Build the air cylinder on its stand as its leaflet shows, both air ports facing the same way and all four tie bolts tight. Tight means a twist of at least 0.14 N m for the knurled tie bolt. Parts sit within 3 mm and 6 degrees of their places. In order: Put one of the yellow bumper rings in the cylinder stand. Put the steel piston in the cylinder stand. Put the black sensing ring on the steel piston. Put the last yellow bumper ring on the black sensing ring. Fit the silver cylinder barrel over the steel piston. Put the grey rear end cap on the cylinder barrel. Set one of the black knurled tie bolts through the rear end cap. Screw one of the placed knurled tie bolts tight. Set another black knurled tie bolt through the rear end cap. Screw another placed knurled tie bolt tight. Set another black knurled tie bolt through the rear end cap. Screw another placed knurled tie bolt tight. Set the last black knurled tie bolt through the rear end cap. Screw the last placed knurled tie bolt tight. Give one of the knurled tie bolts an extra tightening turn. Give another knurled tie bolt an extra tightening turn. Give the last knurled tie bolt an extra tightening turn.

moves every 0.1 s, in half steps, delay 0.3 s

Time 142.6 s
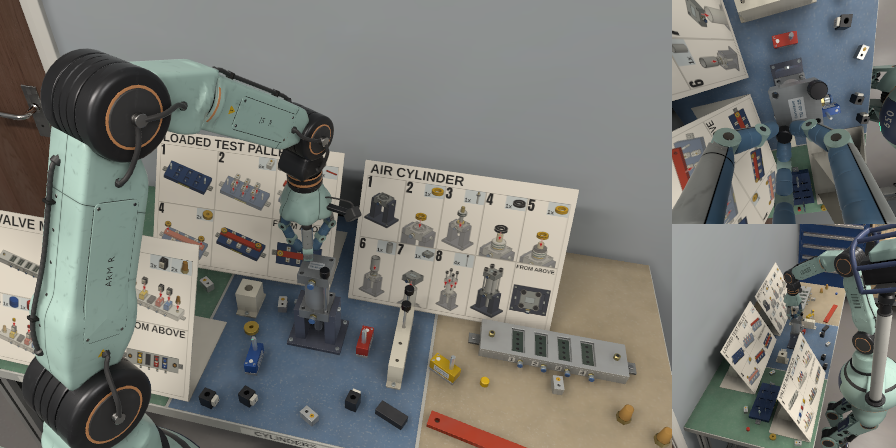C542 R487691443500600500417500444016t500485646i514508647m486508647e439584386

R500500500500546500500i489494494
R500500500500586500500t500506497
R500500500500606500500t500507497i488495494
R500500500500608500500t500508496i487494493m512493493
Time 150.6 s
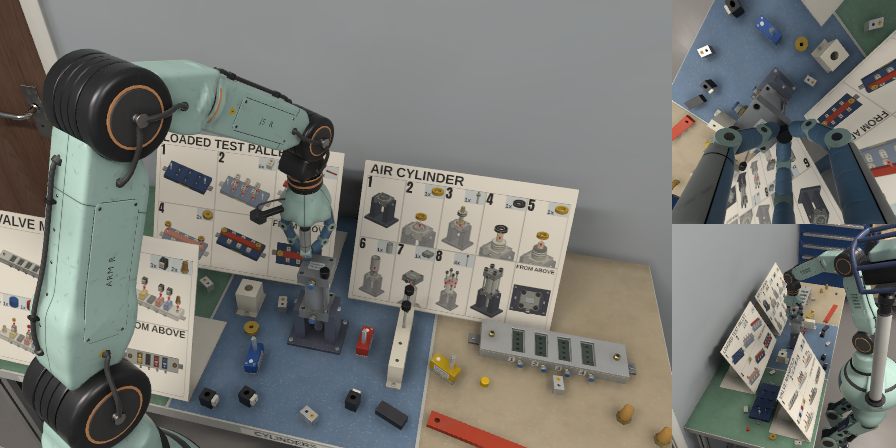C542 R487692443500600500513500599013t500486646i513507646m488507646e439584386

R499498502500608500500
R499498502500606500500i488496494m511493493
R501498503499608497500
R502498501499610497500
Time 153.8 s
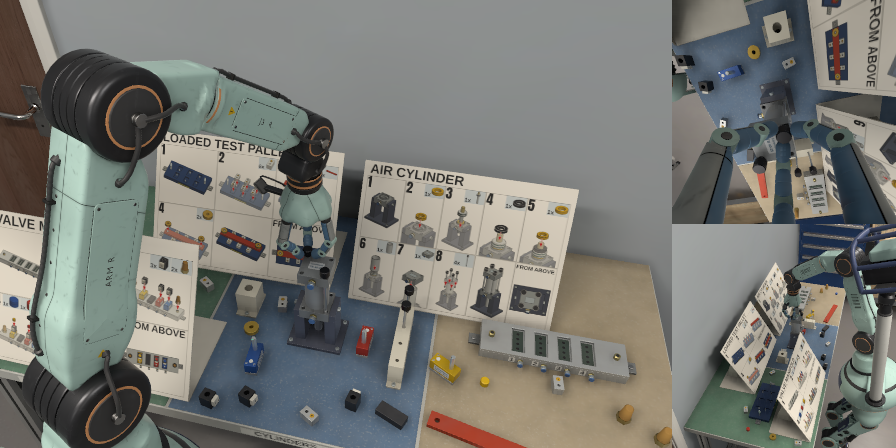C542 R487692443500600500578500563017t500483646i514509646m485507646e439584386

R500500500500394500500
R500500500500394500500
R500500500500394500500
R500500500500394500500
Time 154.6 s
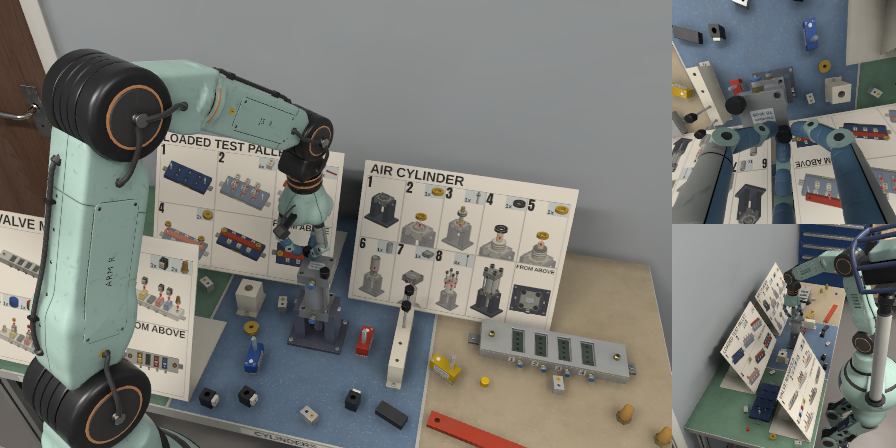C542 R487692443500600500434500575017t500483646i514509646m485507646e439584386

R500500500500392500500
R500500500500394500500
R500500500500400500500t500503501i497498501m504499501
R500500500500436500500
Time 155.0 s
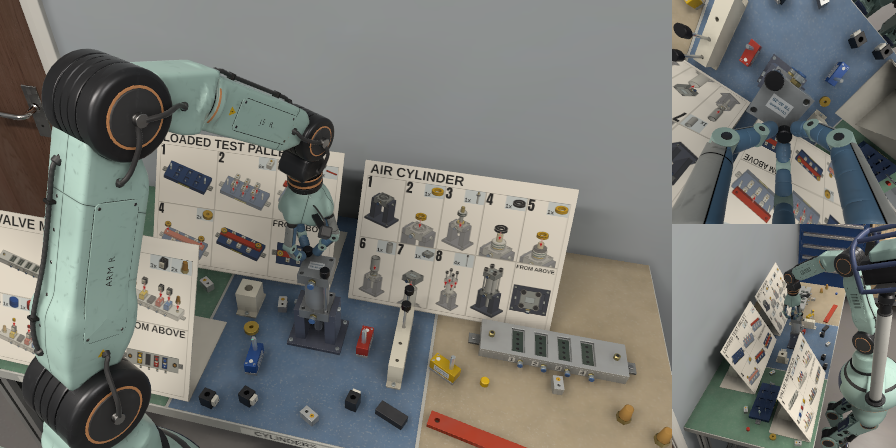C542 R487692443500600500400500503017t500483646i514509646m485507646e439584386

R500500500500474500500t500504500i499499500m502500500
Rt500502499i497498498m504498498
Rt500506496i491494494m510495494
R500500500500500500500t500509495i486491492m515492492
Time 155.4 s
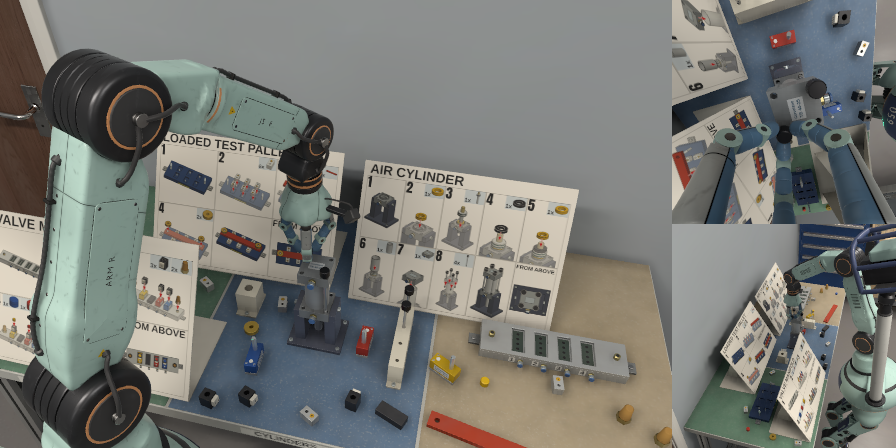C542 R487692443500600500415500447015t500485647i514508647m486507648e439584386

Rt500510495m515492491
R500498500500508500500m514493492
R500498500500546500500
R500500500500586500500
R500500500500602500500i487493492
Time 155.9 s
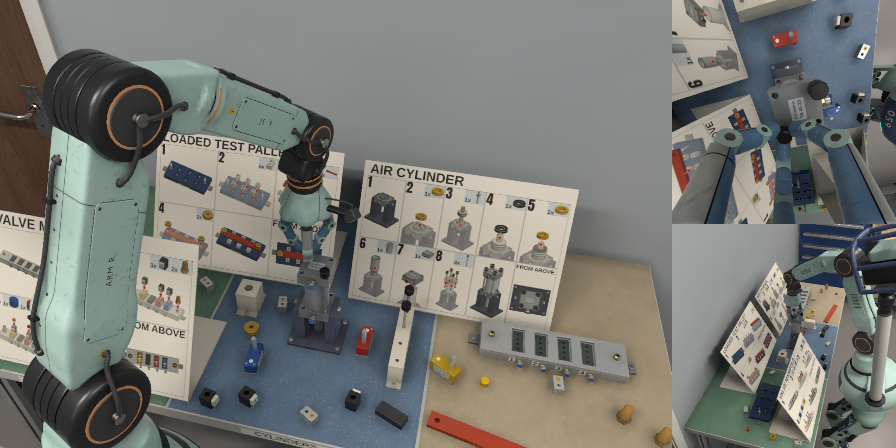C542 R487692443500600500416500446013t500486646i513507646m487506647e439584386

R500498500500606500500
R500498500500608500500
R500498500498608499500
R500498500498608499500
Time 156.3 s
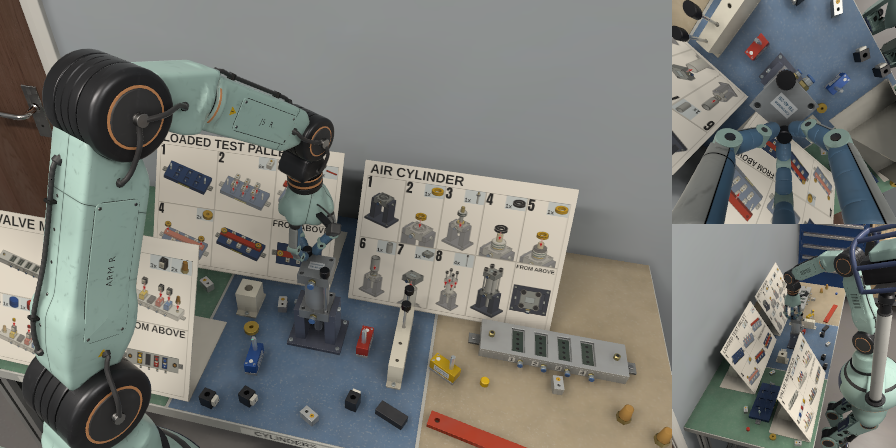C542 R487692443500600500400500506013t500486646i513507646m488507646e439584386

R500500500501608498500
R500498500501608498500
R500498500500608500500
R500500500500606500500
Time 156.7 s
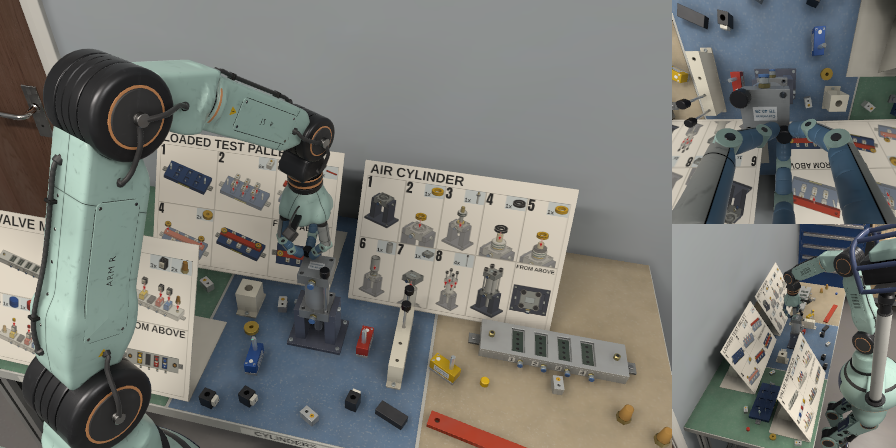C542 R487692443500600500436500577013t500486646i513507646m488507646e439584387

R500498500500608500500i486494493
R500498500500608500500
R500500500500608500500
R500498500500608500500
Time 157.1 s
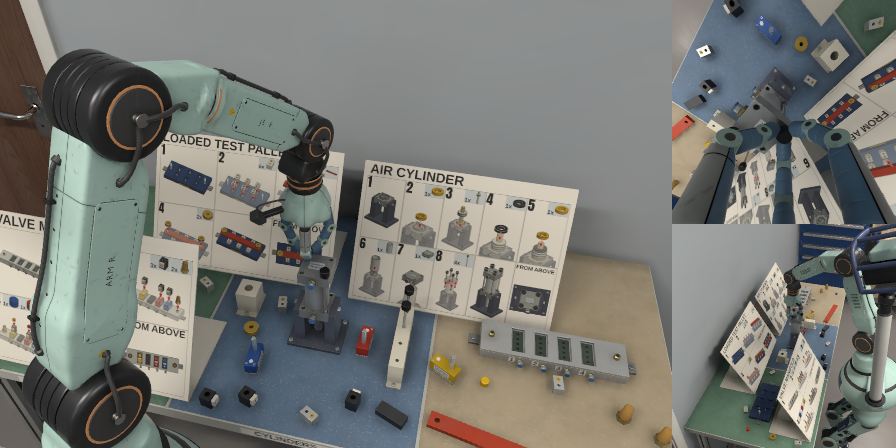C542 R487692443500600500513500599013t500486646i513507646m488507646e439584386

R500498500498606499500
R500498500498606499500
R500498500500608500500
R502500501501608498500
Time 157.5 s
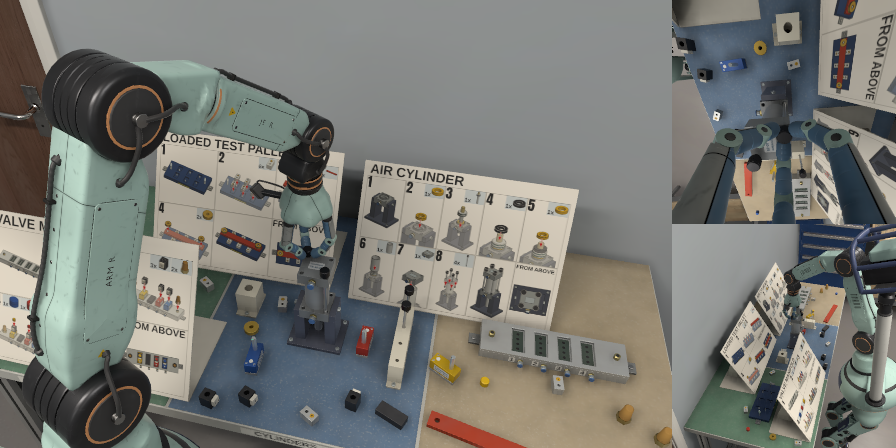C542 R487692443500600500587500550013t500486646i513507646m488507646e439584386

R502500501501608498500
R500498500500608500500
R500498500500606500500
R502500501498608499500
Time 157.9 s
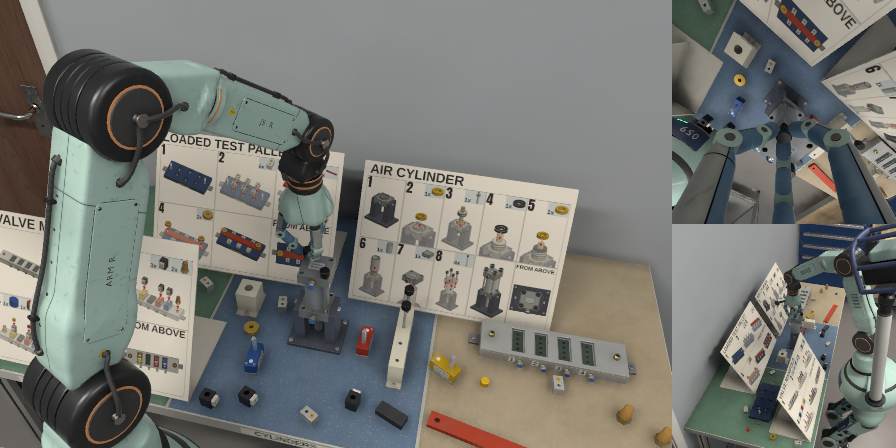C542 R487692443500600500598500481013t500486646i513507646m487506646e439584386

R500498500498608499500
R500498500498608499500
R500500500501606498500i486495493m513492493
R500498500501606498500
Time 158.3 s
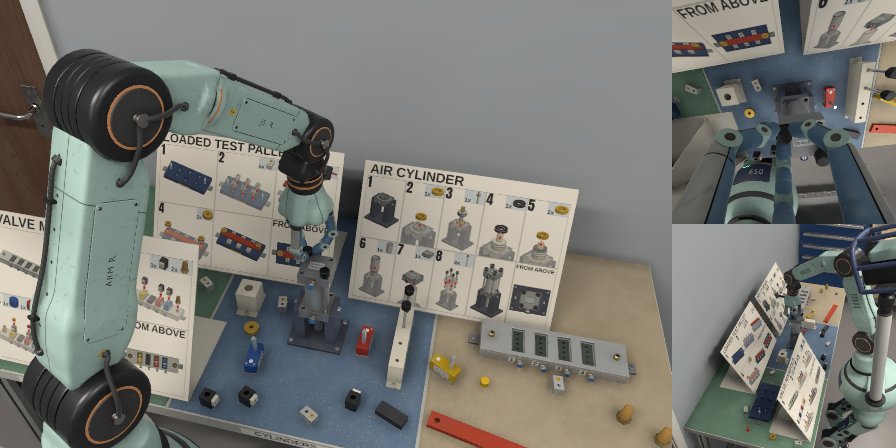C542 R487692443500600500553500415013t500486646i513507646m487506646e439584386

R500498500500600500500t500507497i490496495m510494495
R500500500500560500500t500502499i497498498m504498498
R500500500500508500500t500499500i501500500m499501500
R500498500500454500500t500497500i502501500m498501500
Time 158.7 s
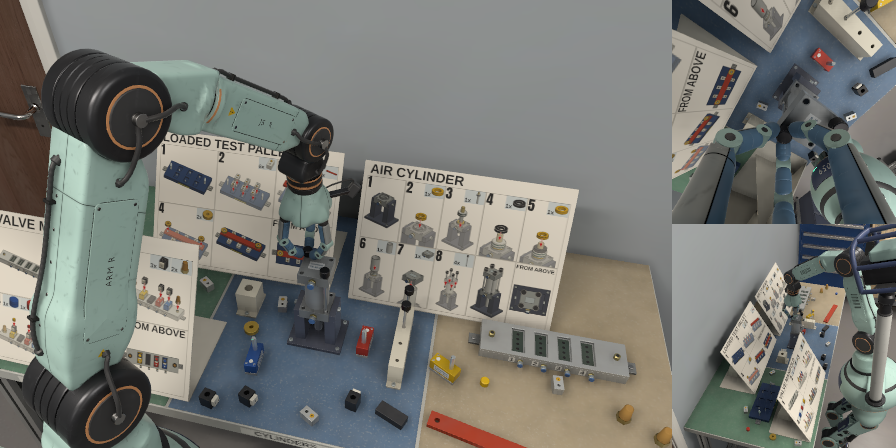C542 R487692443500600500475500403013t500486646i512508646m487506647e439584386

R500500500500416500500
R500500500500400500500
R500500500500396500500
R500500500500396500500
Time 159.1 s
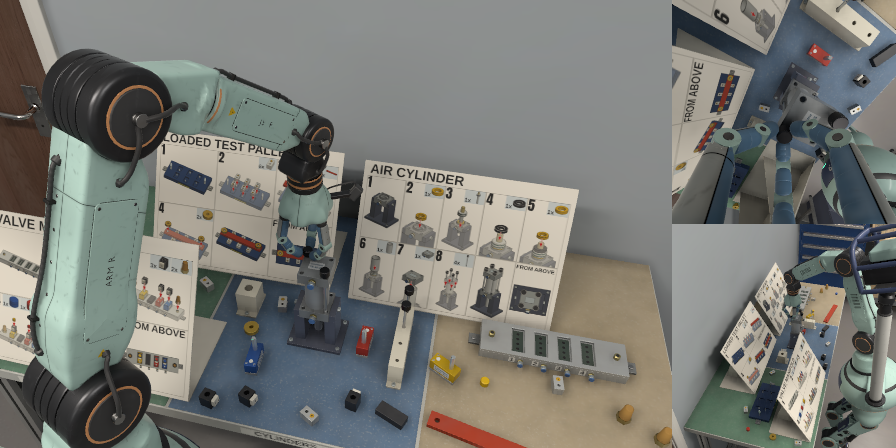C542 R487692443500600500483500402017t500484646i514509646m485507647e439584386

R501500498499396502500
R500500500499398502500
R500500500500396500500m499501500
R500500500502396501500i501500500
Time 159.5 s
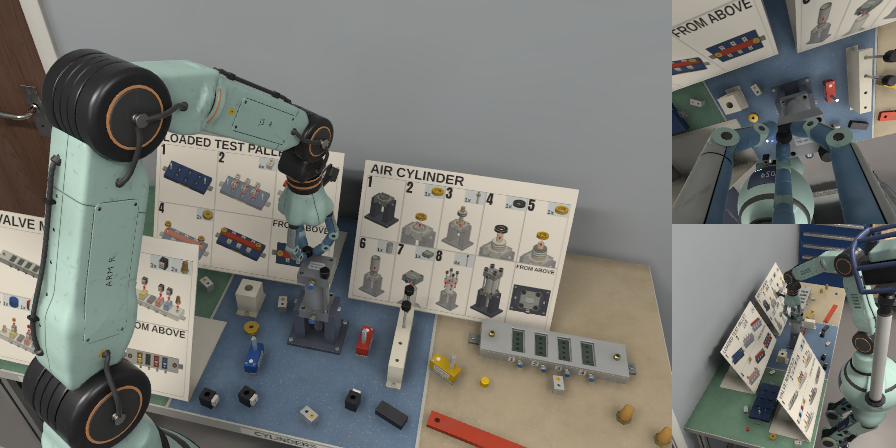C542 R487692443500600500557500418018t500483646i515509646m485508647e439584386

R500500500501398503500
R500500500500396500500t500499500
R500500500500396500500
R500500500500396500500
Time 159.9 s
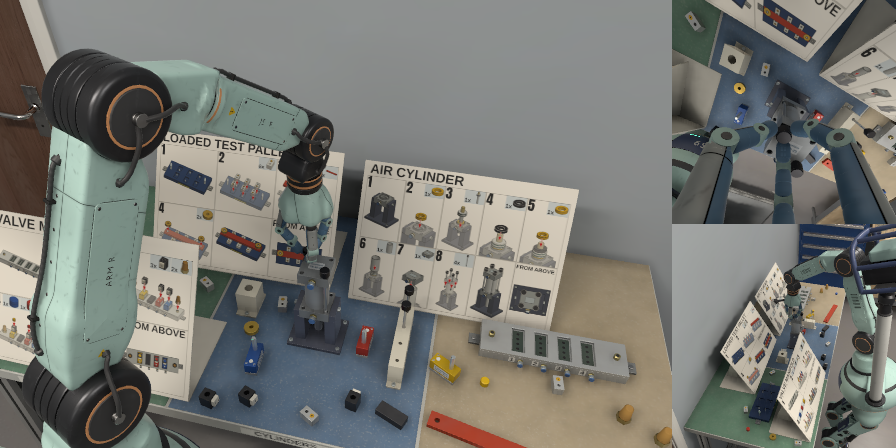C542 R487692443500600500599500483019t500483646i515509646m484508647e439584386

R500500500500396500500
R500500500499396502500
R500500500499398502500
R500500500502398501500
